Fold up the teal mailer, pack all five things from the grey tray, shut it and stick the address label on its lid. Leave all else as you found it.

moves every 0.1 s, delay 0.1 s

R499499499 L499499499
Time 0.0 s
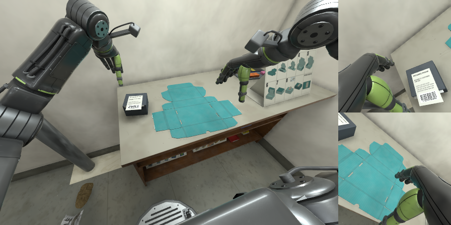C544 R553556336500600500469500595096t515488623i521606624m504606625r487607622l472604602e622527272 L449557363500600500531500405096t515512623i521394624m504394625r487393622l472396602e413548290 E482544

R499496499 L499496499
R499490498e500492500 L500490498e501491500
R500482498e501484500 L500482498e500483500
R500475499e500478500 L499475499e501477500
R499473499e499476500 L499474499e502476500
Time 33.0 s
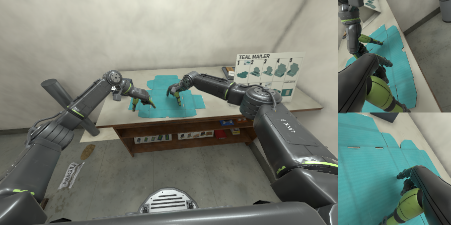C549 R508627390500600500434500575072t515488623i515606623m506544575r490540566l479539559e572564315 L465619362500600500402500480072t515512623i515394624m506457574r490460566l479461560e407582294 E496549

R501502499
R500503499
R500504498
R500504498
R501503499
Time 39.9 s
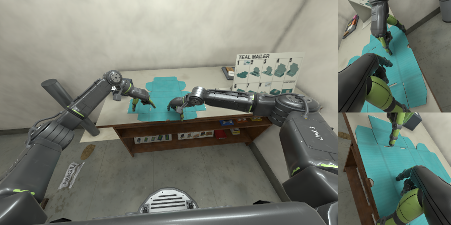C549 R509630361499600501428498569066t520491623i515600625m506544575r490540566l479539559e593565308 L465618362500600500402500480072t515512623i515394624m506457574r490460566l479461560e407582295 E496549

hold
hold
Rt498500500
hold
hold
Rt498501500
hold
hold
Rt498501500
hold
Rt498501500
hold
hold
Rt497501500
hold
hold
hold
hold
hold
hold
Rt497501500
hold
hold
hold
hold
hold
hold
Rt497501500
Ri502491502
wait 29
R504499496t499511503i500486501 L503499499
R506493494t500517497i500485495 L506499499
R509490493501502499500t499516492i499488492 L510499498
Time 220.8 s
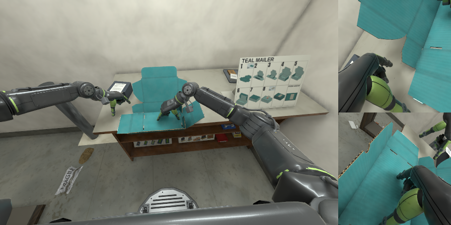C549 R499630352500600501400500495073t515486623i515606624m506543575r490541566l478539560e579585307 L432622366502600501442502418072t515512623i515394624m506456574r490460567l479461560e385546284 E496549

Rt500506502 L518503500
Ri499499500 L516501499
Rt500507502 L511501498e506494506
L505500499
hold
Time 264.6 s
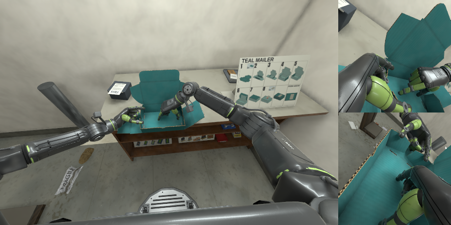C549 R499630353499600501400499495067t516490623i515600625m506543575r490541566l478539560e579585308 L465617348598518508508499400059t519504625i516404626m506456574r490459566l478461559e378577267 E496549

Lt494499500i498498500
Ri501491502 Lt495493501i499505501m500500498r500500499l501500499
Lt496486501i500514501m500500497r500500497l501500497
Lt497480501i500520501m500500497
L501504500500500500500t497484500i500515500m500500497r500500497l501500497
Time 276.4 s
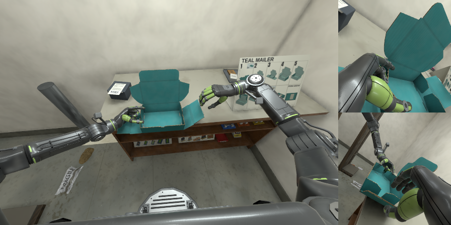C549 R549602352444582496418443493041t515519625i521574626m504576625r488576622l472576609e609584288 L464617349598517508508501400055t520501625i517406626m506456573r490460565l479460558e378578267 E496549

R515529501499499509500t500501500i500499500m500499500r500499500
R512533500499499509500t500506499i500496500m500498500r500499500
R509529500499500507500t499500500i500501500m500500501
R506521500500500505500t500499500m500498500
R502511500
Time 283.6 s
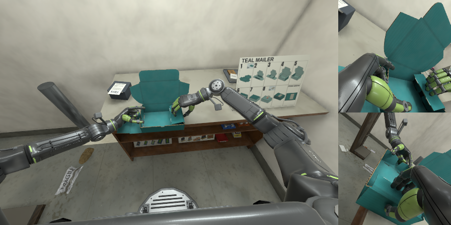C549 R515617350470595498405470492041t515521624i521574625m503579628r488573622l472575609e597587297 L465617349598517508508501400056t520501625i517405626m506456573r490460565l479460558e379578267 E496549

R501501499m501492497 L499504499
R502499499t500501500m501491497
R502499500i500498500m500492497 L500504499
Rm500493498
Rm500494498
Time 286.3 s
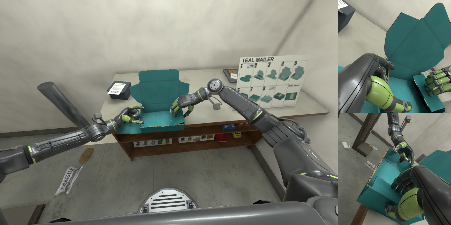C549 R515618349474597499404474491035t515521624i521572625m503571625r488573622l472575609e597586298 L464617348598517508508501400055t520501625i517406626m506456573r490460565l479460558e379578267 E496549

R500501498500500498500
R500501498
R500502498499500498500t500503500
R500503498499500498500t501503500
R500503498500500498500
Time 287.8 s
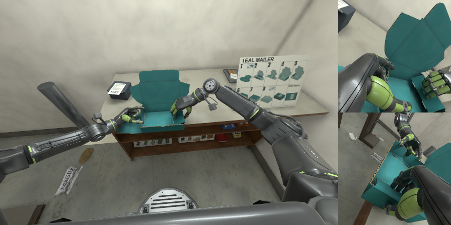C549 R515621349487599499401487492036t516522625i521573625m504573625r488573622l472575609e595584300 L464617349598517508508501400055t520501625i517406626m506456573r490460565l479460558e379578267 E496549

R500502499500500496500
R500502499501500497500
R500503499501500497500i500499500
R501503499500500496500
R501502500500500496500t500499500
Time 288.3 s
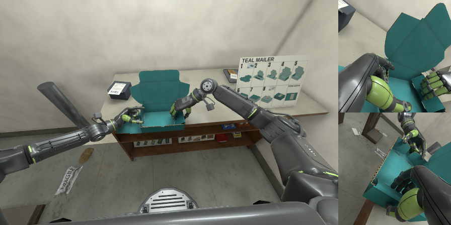C549 R516623349494600500400494492036t515522624i521573625m504573625r488573622l472575609e594583301 L465617348598517508508501400055t520501625i517406626m506456573r490460565l479460558e379578267 E496549

R500502500500500497500m501499500
R500501500
R501500500500500499500
Rm500499500
hold
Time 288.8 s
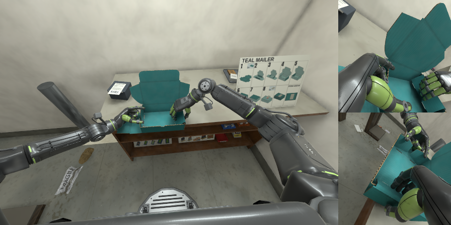C549 R516623349498600499400498492037t515521624i521572625m505573625r488573622l472575609e593582302 L465617348598517508508501400055t520501625i517406626m506456573r490460565l479460558e379578267 E496549

Ri501500500
Rt500505500r500495500l500496500
R503501499500500499500m499500500
R504502499500500498500r500495500l500495500
R504501500t500501500i499497500m500498500r500499500
R504500500t500504499i499496499r500498499
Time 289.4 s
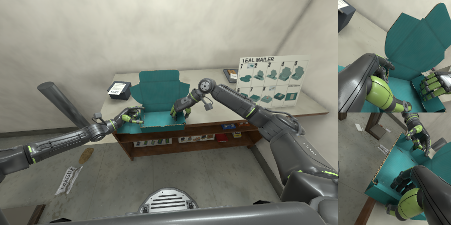C549 R516624349500600500400500492033t515525624i522573625m504573625r487570622l472571609e593582302 L465617348598517508508501400055t520501625i517406626m506456573r490460565l479460558e379578267 E496549

R504500500
R504500500t500505499i500495499m500497499l500498500
R501499499m500497499r500499500
Rl500498500
Rt500502500i500496500m500497500
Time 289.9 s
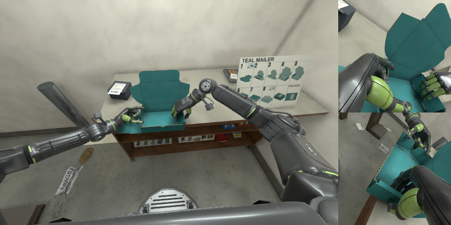C549 R518624349500600499400500492026t515529623i521570625m504571625r487569622l472568609e594582302 L465617348598517508508501400055t520501625i517406626m506456573r490460565l479460558e379578267 E496549

Rt501504499i500496500r500499500l500499500
Rt501506498i500495499m500497499r500498500l500499500
Rt501507498i500494499m500497499l500498500
Rm500497499
Rr500498500
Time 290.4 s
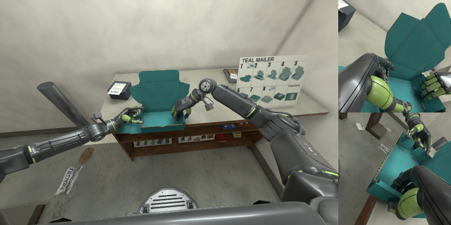C549 R517624349500600500400500492023t515530623i521568625m504569625r487568622l472566609e594582302 L465617348598517508508501400055t520501625i517406626m506456573r490460565l479460558e379578267 E496549

Rm500498500
Rt501508499i500495499m500498500r500498499
R501499500t501512497i500493498m500497499r500497499
R502499500t501513496i500492498m500497499
R502499499501500501500t501515495i499491498m500495499r500499500l500498500
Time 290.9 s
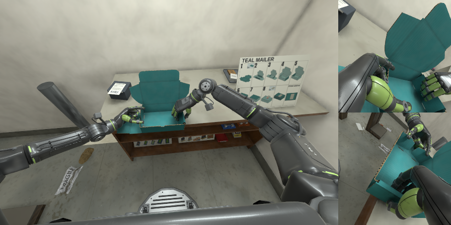C549 R518624349501600499400500492020t516532623i521566625m504567625r487566621l472565609e594582302 L464617348598517508508501400055t520501625i517406626m506456573r490460565l479460558e379578267 E496549

R502499499t501514495r500498500
Rt501515495i499491497m500496499
R500500500t502515495i500490497m500496499l500499500
R500500500t502515495i500489497m500495499r500498499
Rt502516495i500489497r500497499l500499500
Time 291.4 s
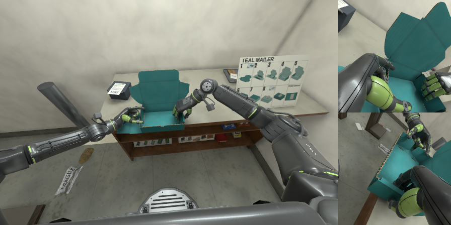C549 R518624349500600500400500492012t515536622i521563624m504564624r487564621l472563609e594582301 L464617348598517508508501400055t520501625i517406626m506456573r490460565l479460558e378578267 E496549

Rt502518493i499489496m501495498l501498500
Rt502519493i499488496m501494498
Rt502520492i499487496l500498500
hold
Rt502521491m500494498
Ri500487495
hold
R499499499500500500500
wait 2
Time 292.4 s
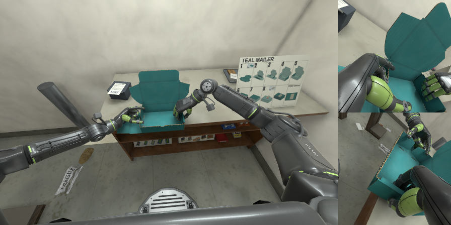C549 R519625349500600500400500492008t515538622i520561625m504561625r488562621l472560610e594582301 L464617348598517508508501400055t520501625i517406626m506456573r490460565l479460558e378578267 E496549

Rt503525489i499485494m500493497r501498500l501499500
Rt504529486i499482493m500492497r501497499l500499500
R499500499t504531484i500481492m500491496l500498500
Rt504532484i500480492m500490496r500497499l500497499
R499501499t504532483l501497499
R499502499t504533482i498479491m501490496
R499503499r500497499
R499504499
hold
R500505499
R500506499
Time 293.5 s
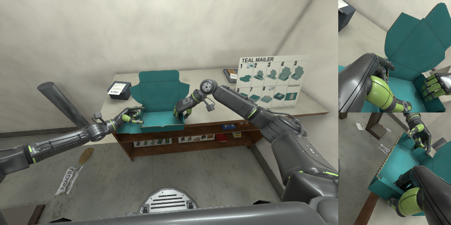C549 R518625349499600500400499491007t515538622i519560625m504561625r487561621l472559609e594583301 L464617349598517508508501400055t520501625i517406626m506456573r490460565l479460558e379578267 E496549

R500507500
R500508500
hold
L500504500
hold
R500507500t504530485i501481492m500491497l500498500
R499503500t502523490i501485494m500494497r500499500
R499499500500500499500t501516494i500489496m500495498
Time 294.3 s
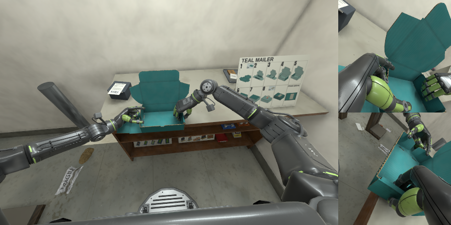C549 R518625349499600501400499491007t516538622i522560625m504561625r487561621l472559609e594583301 L464617349598517508508501400055t520501625i517405626m506456573r490460565l479460558e379578267 E496549

R498498499505500500500t500513496i498491497m500497499r500500501l500499500
R499498498511501501500t500510497i499493498
R500498497515501501500t500509497i500494498m500498499r500499500
R500498498516500502500t500508498i500495499m500499500
R500499498516500502500t500507498
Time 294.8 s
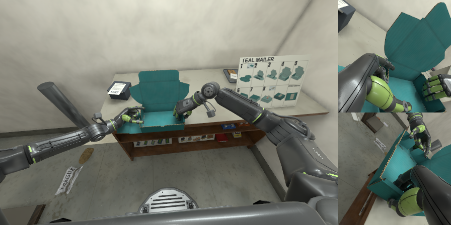C549 R518624349499599517400500492009t515536623i521560625m504561625r487561621l472558610e598583298 L464617349598517508508501400055t520501625i517406626m506456573r490460565l479460558e379578267 E496549

R500499498516500501500t500506498i500496499
R500499498517500501500t500507498
R500499498517500502500t500508498i500495499l500498499
R500499498516500502500
R501499498516500501500t500508498
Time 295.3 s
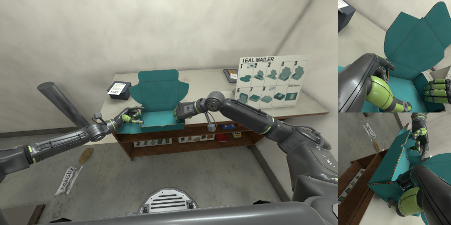C549 R518624349496589546400500492010t515535624i522560625m504561625r487560621l472557609e605585291 L464617349598517508508501400055t520501625i517406626m506456573r490460565l479460558e379578267 E496549

R501499499516500501500t500507498
R500499499516500501500l501500500
R500500498514500501500
R500500498512500501500
R500500499507500501500i499496498m500498499l500501500
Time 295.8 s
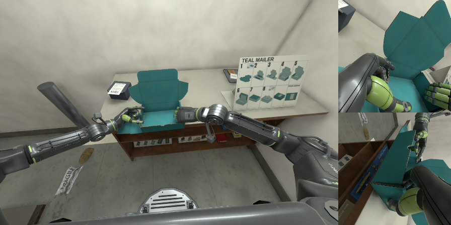C549 R518623349495572569400500492010t515535624i522560626m504561625r487560621l473557609e609589284 L464617349598517508508501400055t520501625i517406626m506456573r490460565l479460558e379578267 E496549

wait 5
R499500500
hold
hold
hold
Rt501508498i500496499l501496499
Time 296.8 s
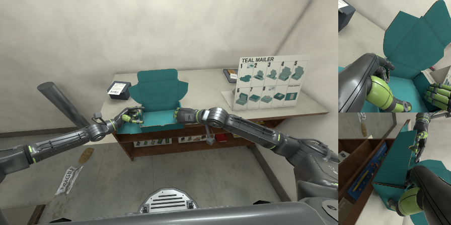C549 R518623350494570572400500492010t515535624i521560625m504560625r487560621l473558609e610590282 L464617349598517508508501400055t520501625i517406626m506456573r490460565l479460558e379578267 E496549

Rm500499500
hold
Rl501497499
hold
Rl501498499
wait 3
R500499500500500502500
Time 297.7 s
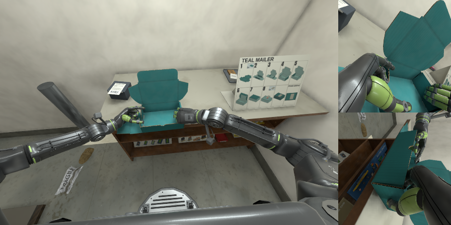C549 R518623350494570572400500492010t515535624i521560625m504560625r487560621l475552607e610590282 L464617349598517508508501400055t520501625i517406626m506456573r490460565l479460558e379578267 E496549

R500499500500500505500
R501500500500500506500
R501499500500500506500
R501499500500500506500
R501499500500500505500
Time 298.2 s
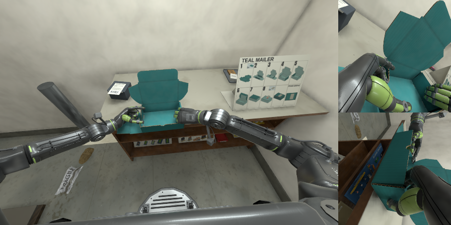C549 R518623350489569571401492492011t515535624i521560625m504560625r487560621l475552607e611590280 L464617349598517508508501400055t520501625i517406626m506456573r490460565l479460558e379578267 E496549

R501499500500500503500l501498499
hold
Rl501497499
hold
Rl502495497
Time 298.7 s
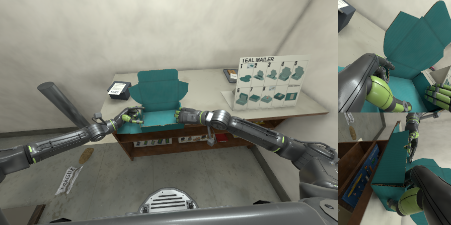C549 R518623350485569571401487492011t515535624i521560625m504561625r487561621l475552607e612590279 L464617349598517508508501400055t520501625i517406626m506456573r490460565l479460558e379578267 E496549

R500500500l503495497
R500502500l503494497
R500502499l504494496
R501502499l504493496
R501503500
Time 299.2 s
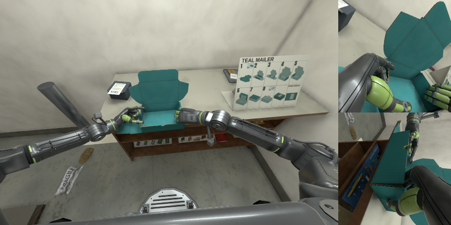C549 R518624350485568572401488492011t516534625i521560625m504560625r487560621l475551606e612590279 L464617349598517508508501400055t520501625i517405626m506456573r490460565l479460558e379578267 E496549

hold
hold
R501502500
Rt501515496i499491497m500495500
hold
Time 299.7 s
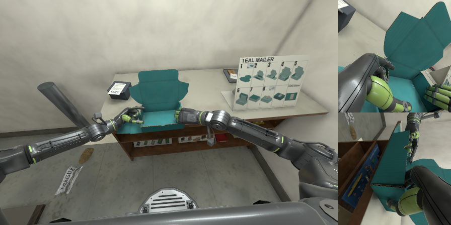C549 R518624350485568572401488491011t515534625i521559625m504560625r487560621l475550606e612590279 L465617349598517508508501400056t520501625i517405626m506456573r490460565l479460558e379578267 E496549

hold
Rt501516496i500495498
hold
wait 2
R501502500499500501500
hold
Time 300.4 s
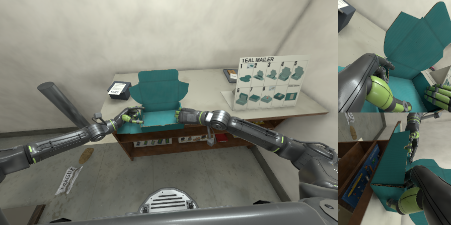C549 R518624350486568572401488491008t515535625i521557624m503558626r487560621l476548604e612590279 L464617349598517508508501400056t520501625i517405626m506456573r490460565l479460558e379578267 E496549

R500502500
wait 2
R500503500
R500504500
R500505500t502514496
hold
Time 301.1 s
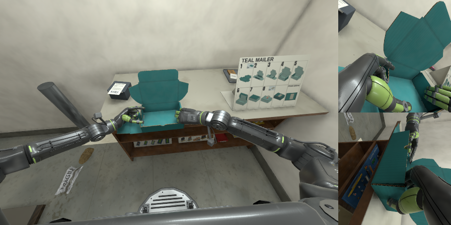C549 R518624350485568572401487491008t515536625i521558625m503559627r487561621l479544602e612590279 L464617349598517508508501400055t520501625i517405626m506456573r490460565l479460558e379578267 E496549

R500506500
R500507500
R500508500
R500509500 L500505500
R500510500
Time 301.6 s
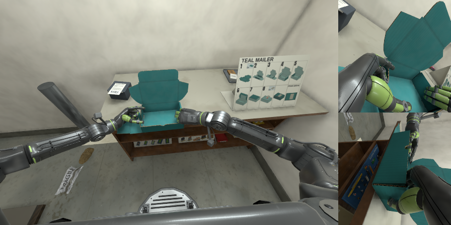C549 R518625350484568572401487491008t513536625i521558625m503559627r487561621l479544602e612590279 L464617349598517508508501400055t520501625i517405626m506456573r490460565l479460558e379578268 E496549

R500510500 L500504500
R500510500
R500510500 L500505500
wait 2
R500510500498500497500
R499509500499500495500
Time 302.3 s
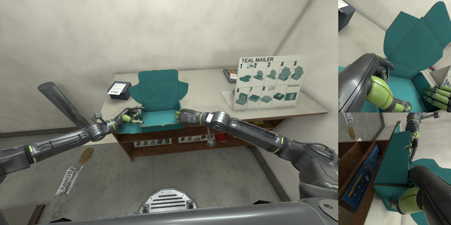C548 R518625350484568572401486491008t512536625i521558625m503559627r487561621l478543602e612590279 L464617349598517508508501400055t520501625i517405626m506456573r490460565l479460558e379578268 E496549

R499509499499500494500
R499509499499500494500
R499509500499500494500
R499509500499500494500
R499509500500500494500
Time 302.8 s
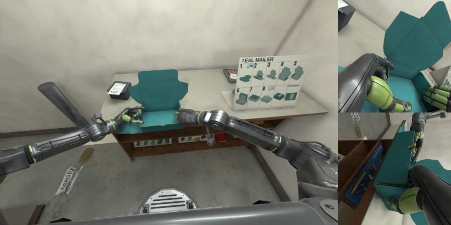C548 R518625350489569572401494491008t513536625i521559625m503559627r487561621l478542601e611591281 L464617349598517508508501400055t520501625i517405626m506456573r490460565l479460558e379578268 E496549

R499509500500500494500
R499509499500500493500i500496499
R498509499500501493500
hold
hold
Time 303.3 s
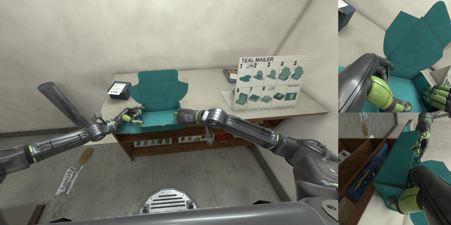C548 R518625350495569572400502492008t514537625i521559625m503559627r487560621l478541601e609591283 L464617349598517508508501400055t520501625i517405626m506456573r490460565l479460558e379578268 E496549

R499508499498500497500
R499507499495499497500
R499507499494500498500
R499506499494500498500
R499505500493500498500
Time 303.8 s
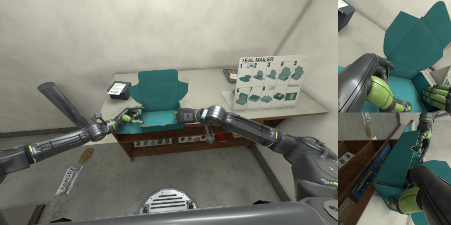C549 R518625350497572569400503491008t514536625i521559625m503559627r487560621l478541600e608590285 L464617349598517508508501400055t520501625i517405626m506456573r490460565l479460558e379578268 E496549

R499504500493500499500
R499505500495500499500
R499505499i500496499
hold
hold
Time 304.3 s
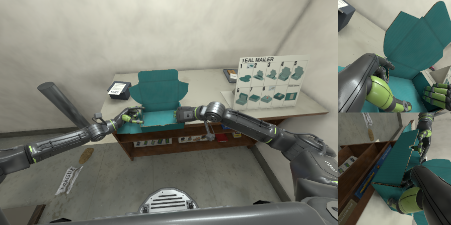C549 R518625350498577564400504491008t514537625i522560625m503559627r487560621l478541600e607588287 L464617349598517508508501400055t520501625i517405626m506456573r490460565l479460558e379578268 E496549

Rl499508504
hold
Ri500497499
Rl500508504
hold
Rl500508504
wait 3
R498507499
R498508499
R499509499
R499510499
R499511499
R499512499
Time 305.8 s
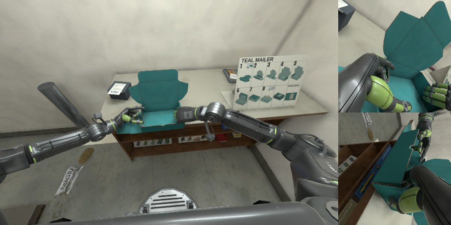C548 R518625350497576565400503492008t514537625i522560625m503560627r487560621l476543600e608589287 L464617349598517508508501400055t520501625i517405626m506456573r490460565l479460558e379578268 E496549

R499513500
R499514500l503502502
R499515500
R499516501
Rl504505503
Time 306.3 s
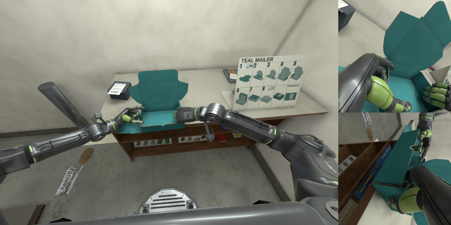C548 R518625351497576565400503491008t513536625i522560625m503559627r487560621l475541600e608589287 L464617349598518508508501400055t520501625i517404626m506456573r490460565l479460558e379578268 E496549

Rl504507504
Rl504509504
hold
Rl504507505
Rl503507505
Rl502508505
Rl501511506
Rl501513506
Rl502514506
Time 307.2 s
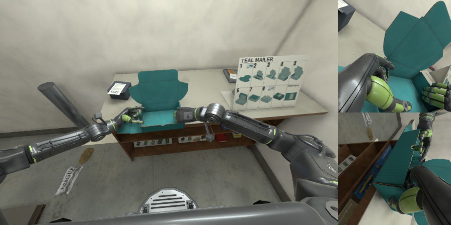C548 R518626351497576565400503492008t513537625i522560625m503559627r487560621l473540600e607589287 L464617349598518508508501400055t520501625i517404626m506456573r490460565l479460558e379578268 E496549

hold
Rt504514495i499492499m501495499l505505504
Rt507524489i498484494m502485492
hold
Rl505509505 L500506501
R499513499l504513506
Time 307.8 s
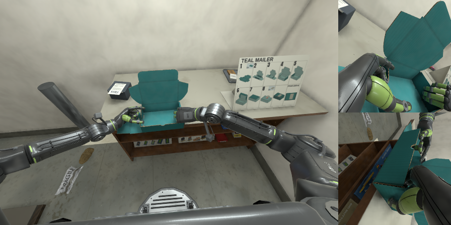C548 R518626351497576565400503492004t514537624i521556624m505556625r487560621l473539600e607589287 L464617349598517508508501400055t520501625i517404626m506456573r490460565l479460558e379578268 E496549

Rl504514506 L500505501
hold
L499505500
hold
hold
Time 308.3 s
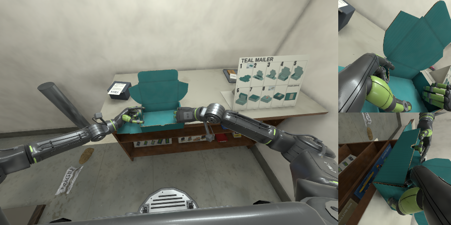C548 R518626351497575566400503492004t514538624i521556624m506557625r487560621l473541600e607589286 L464617349598518508508501400055t520501625i517405626m506456573r490460565l479460558e378578268 E496549

hold
L499506501
L499508501
L499509500
L499510500
L499510501
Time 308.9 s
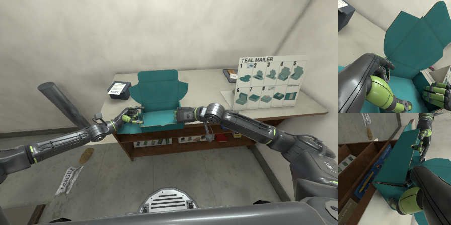C548 R518626351497575566400503492004t514538624i521556624m506557625r487560621l473541600e607589287 L464618349598517508508502400055t521501625i517405626m506456573r490460565l479460558e379579268 E496549

L500511500
hold
L499511500
hold
L499511500
L499512500
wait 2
